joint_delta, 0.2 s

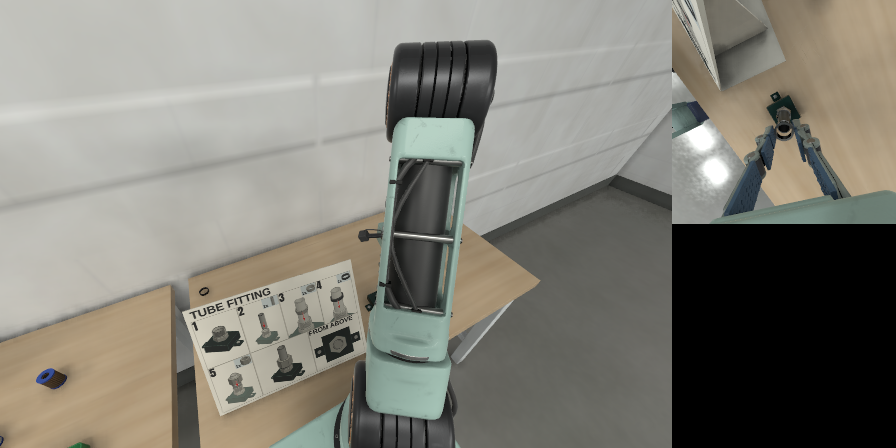R joints 33 28 -6 120 5 31 -120, 355 -257 159, 0 0 -100, 97 -23 1, 31. Torso joints 444. Base. Camera -5 97 789, 67 -34 -66, -45 -89 0

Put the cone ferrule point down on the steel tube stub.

R503507502500501493498496 B500500500
